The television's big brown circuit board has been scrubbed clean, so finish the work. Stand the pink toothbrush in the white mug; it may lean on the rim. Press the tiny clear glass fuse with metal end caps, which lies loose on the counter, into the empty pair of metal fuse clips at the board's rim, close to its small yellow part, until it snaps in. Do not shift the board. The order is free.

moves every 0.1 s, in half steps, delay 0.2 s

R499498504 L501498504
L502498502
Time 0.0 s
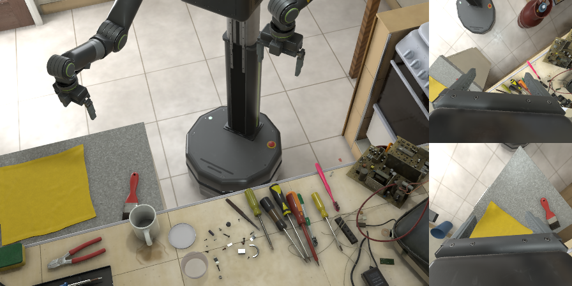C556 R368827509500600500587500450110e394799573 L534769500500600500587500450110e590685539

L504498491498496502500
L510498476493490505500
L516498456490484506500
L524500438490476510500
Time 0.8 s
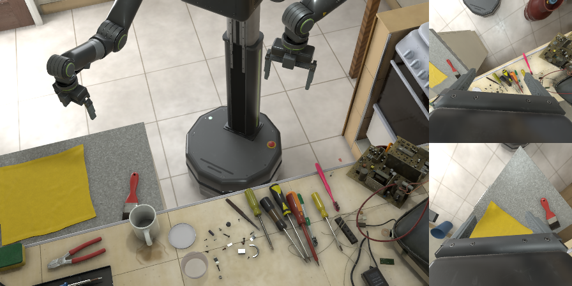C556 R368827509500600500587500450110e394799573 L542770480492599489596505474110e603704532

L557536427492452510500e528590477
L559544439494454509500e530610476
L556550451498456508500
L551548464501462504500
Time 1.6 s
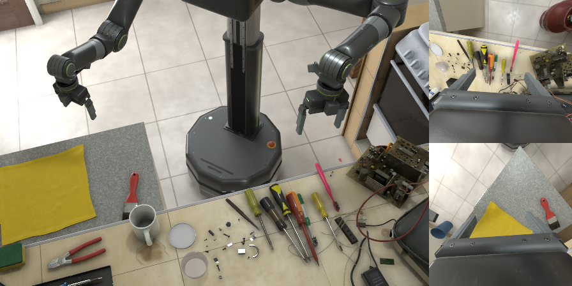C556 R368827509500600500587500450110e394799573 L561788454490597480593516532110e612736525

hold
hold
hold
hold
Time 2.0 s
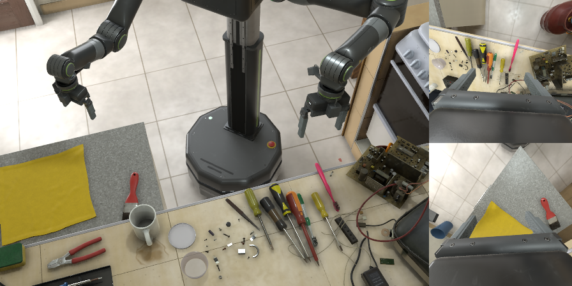C556 R368827509500600500587500450110e394799573 L562788454490597479593516532110e612736525

L509506504502494500460
L516518500502486500460
L528538494504476501460
L539556490506468501460
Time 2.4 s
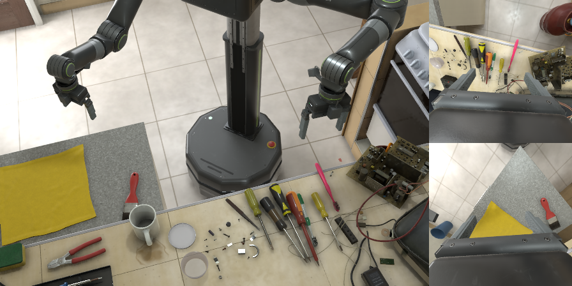C556 R368827509500600500587500450110e394799573 L563790453491597480591516537108e612739524

L543572491510462502460
L544582496512456501460
L538588502515456499471
R499500504 L531592509515458499500
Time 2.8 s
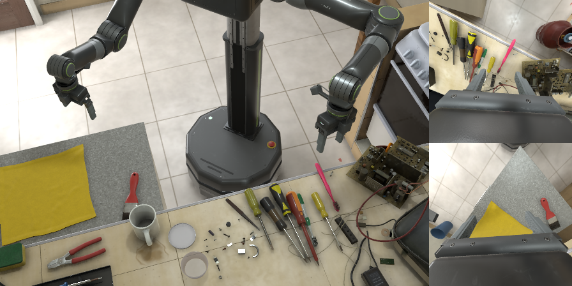C556 R368827509500600500587500450110e394799573 L573806450495599485576514563051e611756523

L523590515515462497500
L518586518515468495500
L511574517511476496500
L505560513507484497500
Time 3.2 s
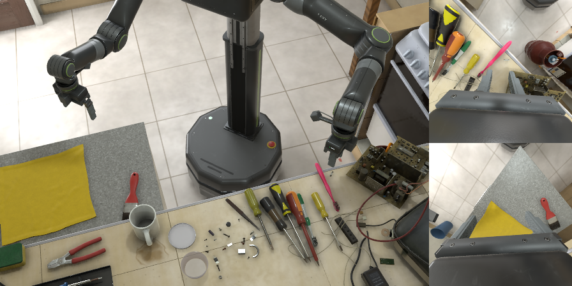C556 R368827509500600500587500450110e394799573 L578827453499600497555503584037e606774523

L504538509
L501520506500498500500
L499508504
hold
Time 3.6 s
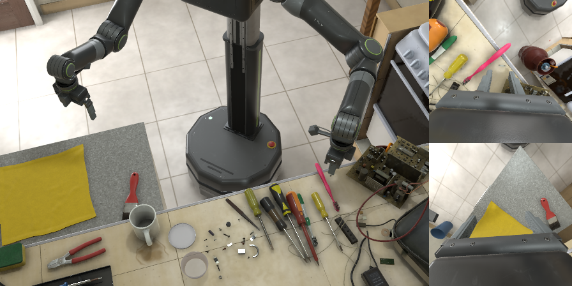C556 R368827509500600500587500450110e394799573 L579837454500600500548500588037e603781524

hold
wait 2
L501496504
L501494506
L500494508
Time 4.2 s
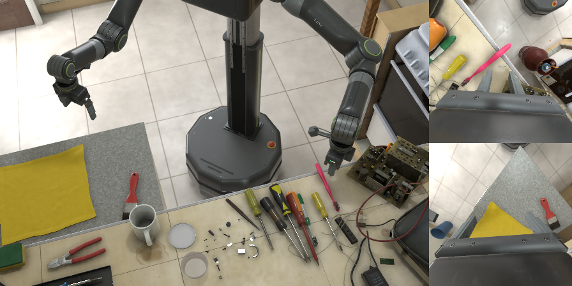C556 R368827509500600500587500450110e394799573 L579838454500600500548500588037e603782524

L499496506
hold
hold
L499516506
L500534508
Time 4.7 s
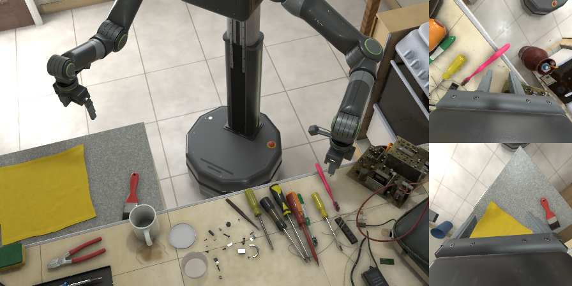C556 R368827509500600500587500450110e394799573 L579837454500600500548500588037e603781524

L500540508
L501538506
L499526504
L499514504
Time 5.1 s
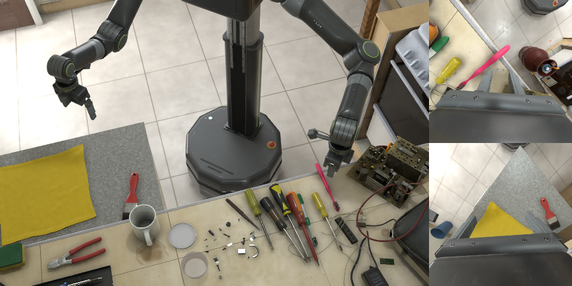C556 R368827509500600500587500450110e394799573 L579845455500600500548500588037e601787526

hold
hold
L499498504500498500480
hold
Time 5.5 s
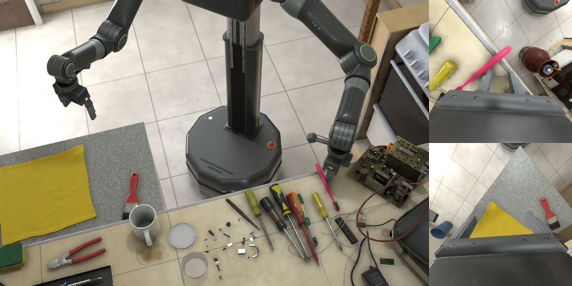C556 R368827509500600500587500450110e394799573 L579848455500600500548500588037e601788526

L500496502500500500500
L500496502
hold
L499498504500500500494
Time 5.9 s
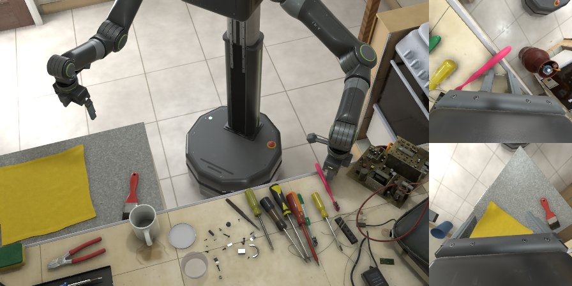C556 R368827509500600500587500450110e394799573 L579848455500600500548500588020e600788526

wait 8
L503492507
L506484508
L520474513500502500500
L535470518500506500500
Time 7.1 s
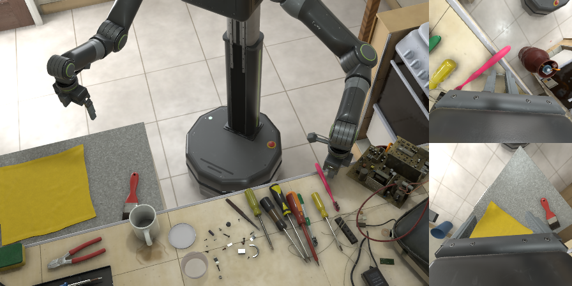C556 R368827509500600500587500450110e394799573 L580847456500600500548500588019e602787526

L550472525500512500500
L564476533500514500500
L572484537500516500500
L572492535500518500500
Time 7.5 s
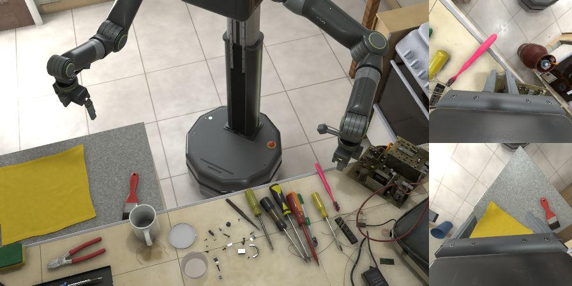C556 R368827509500600500587500450110e394799573 L590841460500600500555500584019e611775531

L559500530498516500500
L544504522498512500500
L526506514500506500500
L510506508
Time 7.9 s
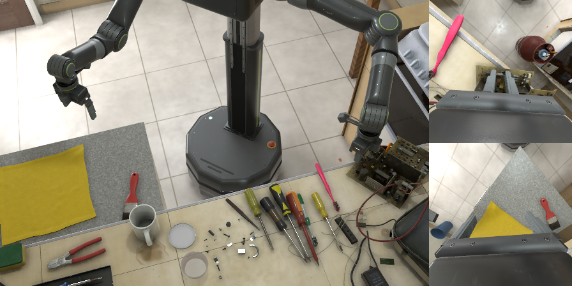C556 R368827509500600500587500450110e394798573 L604841466500600500564500577019e617764536

L503506507500502498500
L499502504
L499500504500500500500
L499500504
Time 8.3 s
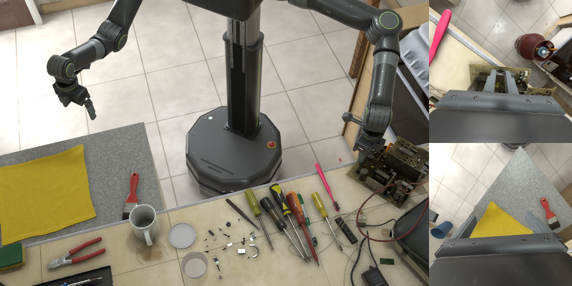C556 R368827509500600500587500450110e394798573 L605843467500600500565500576019e617765536

hold
L499498504
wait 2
L499500506
L497504505
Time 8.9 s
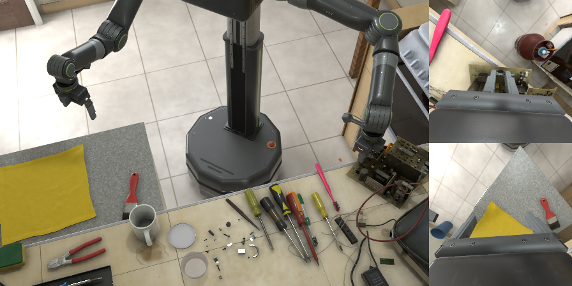C556 R368827509500600500587500450110e394799573 L605843467500600500565500576019e616766536

L497504505
L499502506
L499502504
L499502504
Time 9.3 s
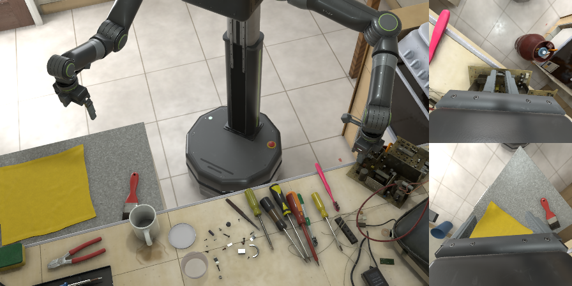C556 R368827509500600500587500450110e394799573 L605845467500600500565500576019e616767537

L499500504
L499500504
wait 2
L499500504500500500514
L499500504500500500505
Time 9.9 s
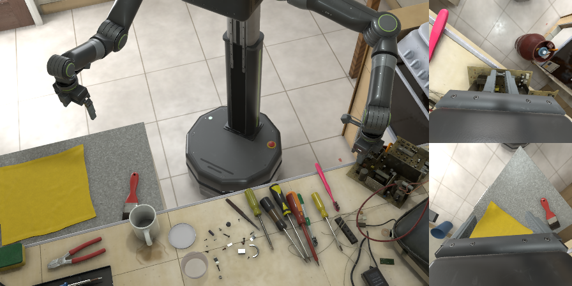C556 R368827509500600500587500450110e394798573 L605845467500600500565500576019e616768537

hold
hold
L499494504
L499486504
L499484504
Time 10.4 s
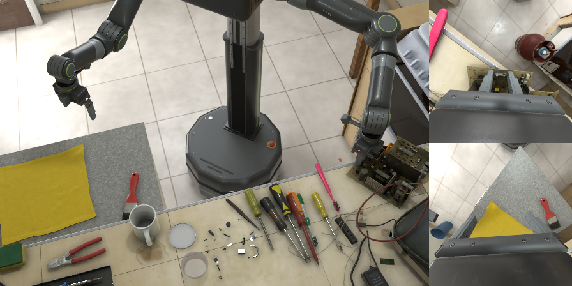C556 R368827509500600500587500450110e394798573 L605846467500600500565500576024e616768537

hold
L501494504
L501496504500500500486
hold
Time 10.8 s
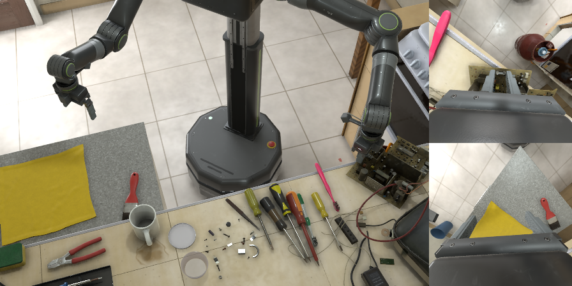C556 R368827509500600500587500450110e394799573 L605844467500600500565500576024e617766537

hold
hold
hold
hold
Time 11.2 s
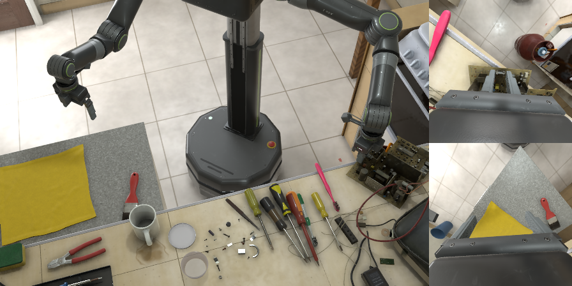C556 R368827509500600500587500450110e394798573 L605844467500600500565500576012e617766537

L499498504
L499502504
L499504504
L499504504
L499504504
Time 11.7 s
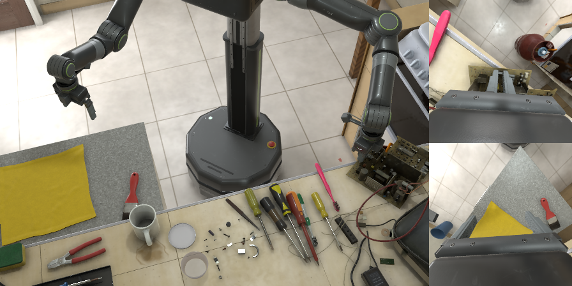C556 R368827509500600500587500450110e394799573 L605844467500600500565500576010e616767537

L499504504
L499504504
hold
hold
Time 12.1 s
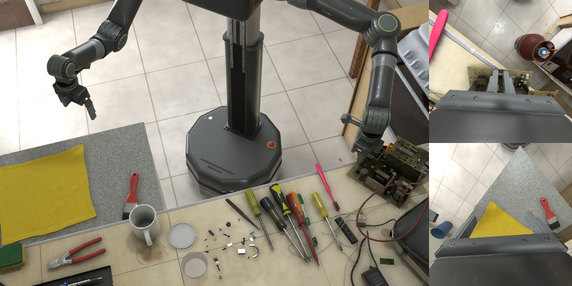C556 R368827509500600500587500450110e394798573 L605845467500600500565500576010e616768537

L500498502
L498488502500502500513
L487474493500506500500
L473466484500514500522
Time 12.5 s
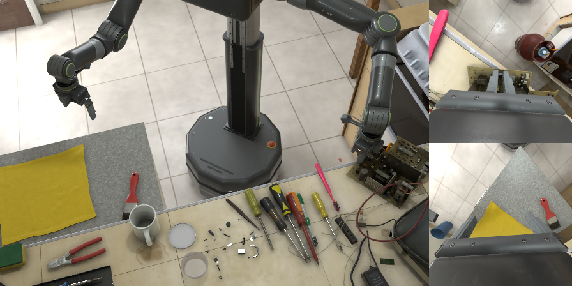C556 R368827509500600500587500450110e394798573 L605845467500600500566500575010e616767536

L454466469498526500500
L440472456500534500500
L435480442500536500500
L435488434500538500500
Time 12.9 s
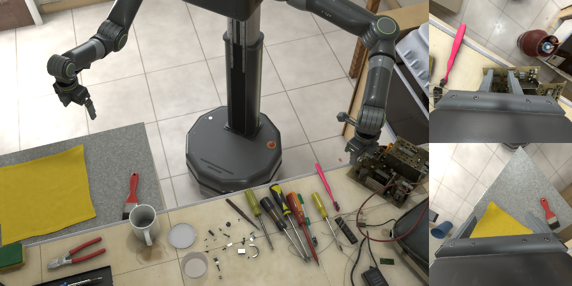C556 R368827509500600500587500450110e394798573 L595838460500600500578500562032e612771530

L440494427500536500500
L447498425498532500500
L453504434498528500500
L463508447498524500500
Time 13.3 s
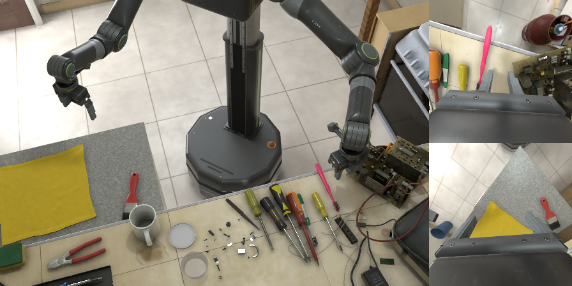C556 R368827509500600500587500450110e394799573 L582837443500600500592500539032e595784516

L476508468498516500500
L490506488
L498502498498502500500
hold
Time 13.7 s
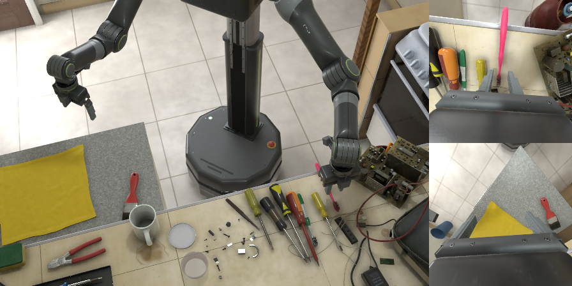C556 R367827509500600500587500450110e394799573 L576839434500600500596500527032e584786508

hold
hold
L499510504
L500524502
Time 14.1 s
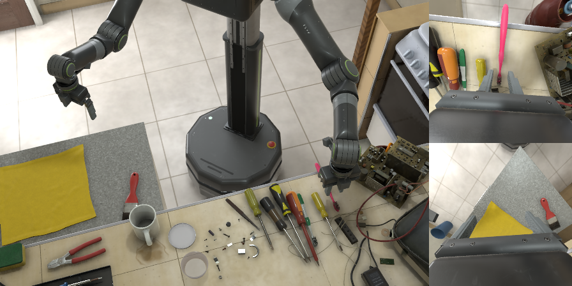C556 R368827509500600500587500450110e394799573 L577839434500600500596500526032e583786508

L500532500
L500534500
L500524502
L499512504
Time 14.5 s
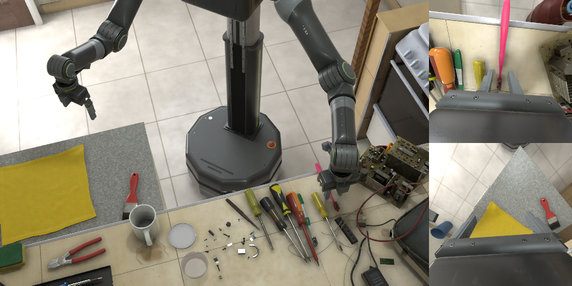C556 R368827509500600500587500450110e394799573 L577846433500600500596500526032e580788507

hold
hold
L499498504500502498468
hold
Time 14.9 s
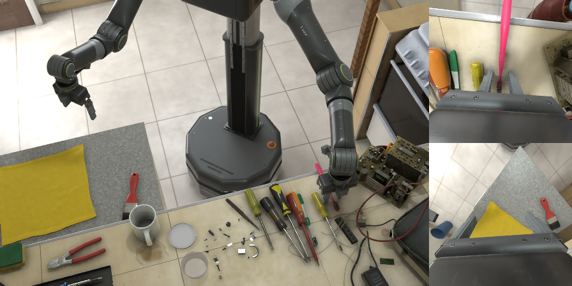C556 R368827509500600500587500450110e394799573 L577848433500600500596500526032e580789507

L499496504500500500500
hold
hold
hold
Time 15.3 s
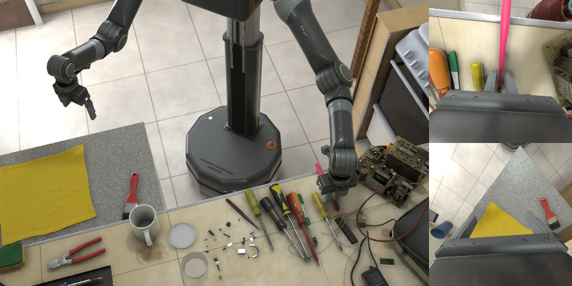C556 R368827509500600500587500450110e394799573 L577848433500600500597500526007e579789507

hold
L499482504
L499464504
L499444506
L499432506
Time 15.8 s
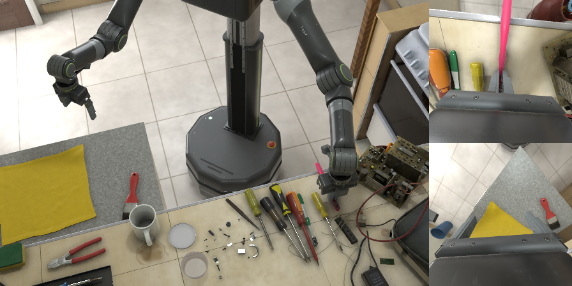C556 R368827509500600500587500450110e394799573 L577846433500600500597500526006e581788507

L501440504
L499458504
L497476503
hold
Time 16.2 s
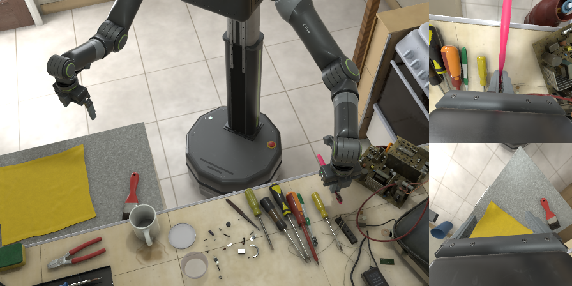C556 R368827509500600500587500450110e394799573 L577834433500600500597500526006e584783506

hold
hold
L492490498496498499500
L480478487492498498500
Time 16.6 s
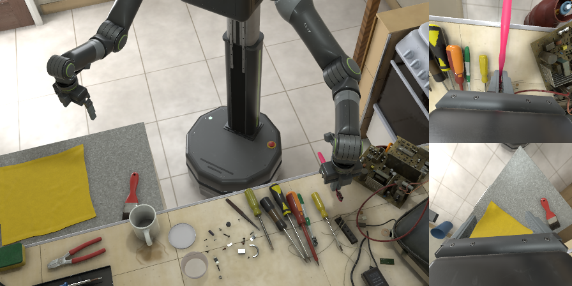C556 R368827509500600500587500450110e394799573 L577832433500600500597500526006e584783506

L463460471486498499500
L448446458482498498500
L434434448478496497500
L421428441472496498500
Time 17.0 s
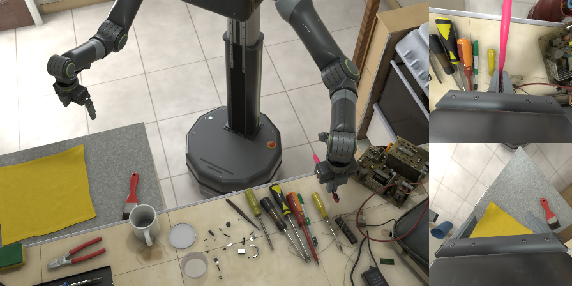C556 R368827509500600500587500450110e394799573 L570824426502600491596501527006e580782503

L413434440470498497500
L405442440469500499500
L398452442469500501500
L391460445467500501500
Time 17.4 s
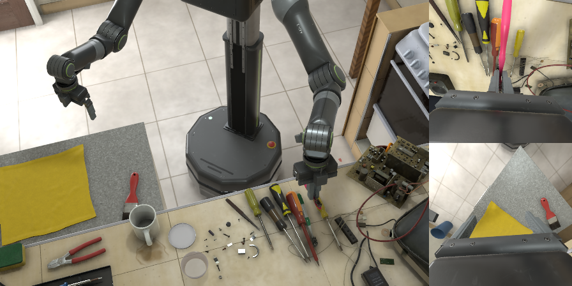C556 R368827509500600500587500450110e394799573 L551811412503595470596506528006e568781496

L389464448467502501500
L385466454467504501500
L382468459469506503500
L378470467469508503500
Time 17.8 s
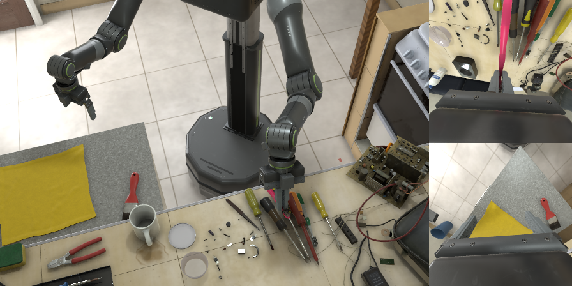C556 R368827509500600500587500450110e394799573 L526803399502585447596513525006e550783492

L377472472469508503500
L376474478468510505500
L374476486468512505500
L374478494470512506500
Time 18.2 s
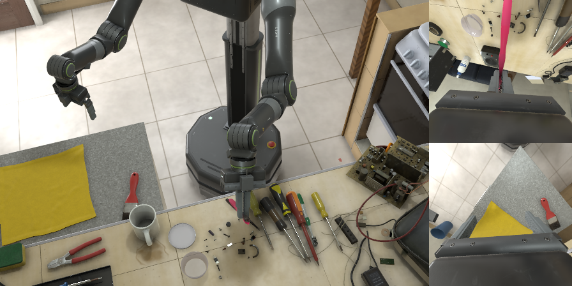C556 R368827509500600500587500450110e394799573 L498797391496570429597520515006e531784492

L374478503470512508500
L373482508470514508500
L374482515470516508500
L376482521472516506500
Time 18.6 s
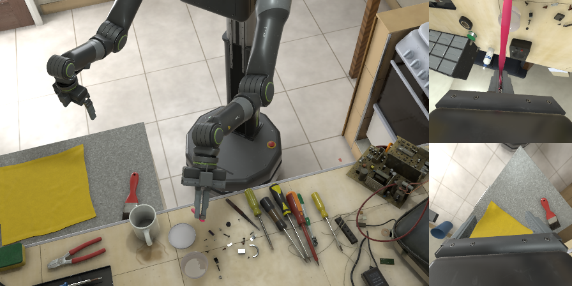C556 R368827509500600500587500450110e394799573 L470792390486552416596527500006e515787496

L390488525476514507500
L408490525480512506500
L438492519485510505500
L464494514491508504500
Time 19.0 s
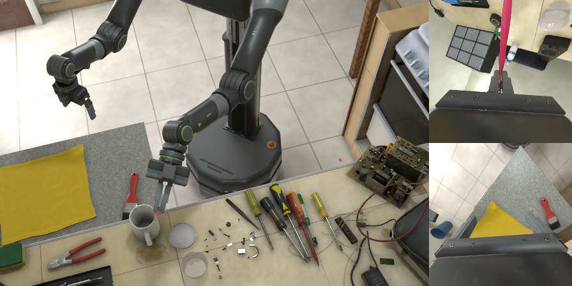C556 R367827509500600500587500450110e394799573 L445790394475534410594529485006e502787502

L486496509496504501500
hold
hold
hold
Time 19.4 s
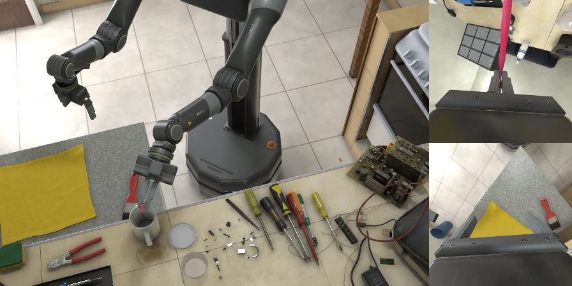C556 R367827509500600500587500450110e394799573 L439789395471530409593530480006e499787503

hold
hold
L507498504
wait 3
L503512507
